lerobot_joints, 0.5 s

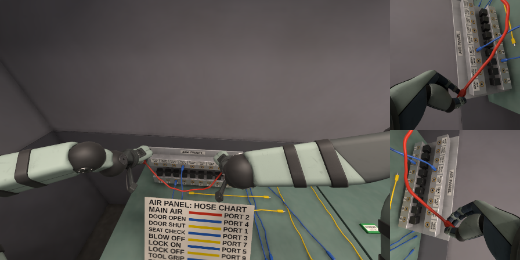R joints 140 13 59 124 62 20 -32, 497 -75 1175, 40 -42 -81, 79 61 7, 9, tips 12 27 105, 20 48 106, 5 50 105, -8 36 47. L joints 140 60 55 132 60 25 -70, 495 271 1171, 38 42 -82, -81 57 -9, 4, tips 13 -26 104, 13 -48 106, 5 -38 52, -9 -36 47. Torso joints 845. Base. Camera 142 14 1595, 81 9 -58, 11 -99 0
{"right_j1.pos": 139.8, "right_j2.pos": 13.4, "right_j3.pos": 58.6, "right_j4.pos": 123.9, "right_j5.pos": 61.9, "right_j6.pos": 20.3, "right_j7.pos": -31.9, "right_grip.pos": 11, "right_thumb_x.pos": 11.9, "right_thumb_y.pos": 27.4, "right_thumb_z.pos": 104.8, "right_index_x.pos": 19.7, "right_index_y.pos": 48.4, "right_index_z.pos": 106.0, "right_middle_x.pos": 5.0, "right_middle_y.pos": 50.2, "right_middle_z.pos": 104.8, "right_ring_x.pos": -8.4, "right_ring_y.pos": 36.1, "right_ring_z.pos": 47.2, "left_j1.pos": 139.9, "left_j2.pos": 60.0, "left_j3.pos": 54.9, "left_j4.pos": 131.8, "left_j5.pos": 60.3, "left_j6.pos": 25.1, "left_j7.pos": -70.0, "left_grip.pos": 5, "left_thumb_x.pos": 13.2, "left_thumb_y.pos": -26.4, "left_thumb_z.pos": 104.4, "left_index_x.pos": 13.3, "left_index_y.pos": -47.6, "left_index_z.pos": 105.9, "left_middle_x.pos": 5.5, "left_middle_y.pos": -37.8, "left_middle_z.pos": 52.5, "left_ring_x.pos": -8.9, "left_ring_y.pos": -35.8, "left_ring_z.pos": 46.7, "t1.pos": 844.7, "forward.pos": 0.0, "left.pos": 0.0, "turn_left.pos": 0.0}

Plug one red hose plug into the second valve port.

{"right_j1.pos": 139.8, "right_j2.pos": 13.8, "right_j3.pos": 58.5, "right_j4.pos": 124.1, "right_j5.pos": 61.8, "right_j6.pos": 20.4, "right_j7.pos": -32.0, "right_grip.pos": 0, "right_thumb_x.pos": 14.1, "right_thumb_y.pos": 39.2, "right_thumb_z.pos": 101.9, "right_index_x.pos": 18.3, "right_index_y.pos": 41.0, "right_index_z.pos": 103.3, "right_middle_x.pos": 4.9, "right_middle_y.pos": 47.0, "right_middle_z.pos": 103.7, "right_ring_x.pos": -8.4, "right_ring_y.pos": 36.2, "right_ring_z.pos": 47.1, "left_j1.pos": 139.9, "left_j2.pos": 59.6, "left_j3.pos": 55.0, "left_j4.pos": 131.9, "left_j5.pos": 60.5, "left_j6.pos": 25.1, "left_j7.pos": -69.5, "left_grip.pos": 0, "left_thumb_x.pos": 14.4, "left_thumb_y.pos": -36.9, "left_thumb_z.pos": 101.5, "left_index_x.pos": 14.8, "left_index_y.pos": -36.9, "left_index_z.pos": 101.7, "left_middle_x.pos": 5.4, "left_middle_y.pos": -37.7, "left_middle_z.pos": 53.2, "left_ring_x.pos": -8.8, "left_ring_y.pos": -35.9, "left_ring_z.pos": 46.6, "t1.pos": 844.7, "forward.pos": 13.3, "left.pos": 97.1, "turn_left.pos": 0.0}
